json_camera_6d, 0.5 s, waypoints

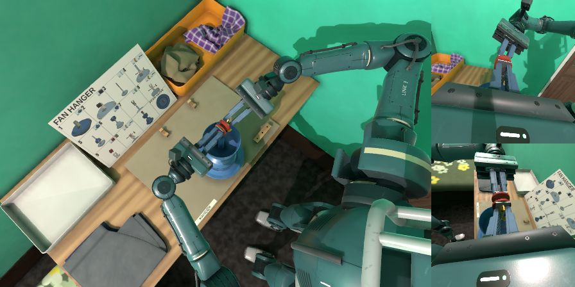R 41 -68 745, -71 62 33, -68 -72 -13, 12. L 3 -28 731, 68 -70 23, 73 65 -20, 9. Base. Camera 1059, 0 -30 -95
{"right": {"position": [0.041, -0.068, 0.745], "rotation": [-0.154, 0.318, -0.935, -0.684, -0.718, -0.131], "gripper": 0.012}, "left": {"position": [0.003, -0.028, 0.731], "rotation": [0.006, -0.305, -0.952, 0.733, 0.649, -0.203], "gripper": 0.009}, "base": [0.000, 0.000, 0.000]}

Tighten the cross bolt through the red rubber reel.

{"right": {"position": [0.040, -0.068, 0.745], "rotation": [-0.155, 0.317, -0.936, -0.681, -0.720, -0.131], "gripper": 0.000}, "left": {"position": [0.004, -0.028, 0.731], "rotation": [0.655, 0.431, -0.621, 0.333, 0.573, 0.749], "gripper": 0.000}, "base": [0.000, 0.000, 0.000]}
